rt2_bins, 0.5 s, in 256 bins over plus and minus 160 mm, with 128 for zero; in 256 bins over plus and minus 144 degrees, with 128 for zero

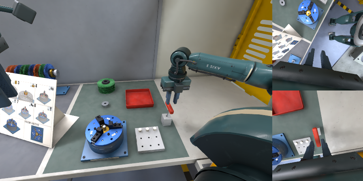R 356 -451 157, 0 0 -100, -50 -86 0, 24. L 398 31 380, 0 0 -100, -96 27 0, 22. Base. Head -37 34. Camera 99 -53 521, 66 -50 -57, -60 -80 0

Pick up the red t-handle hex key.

0 132 126 91 128 129 128 168 128 128 128 128 128 128 204 128 128 128 128 128
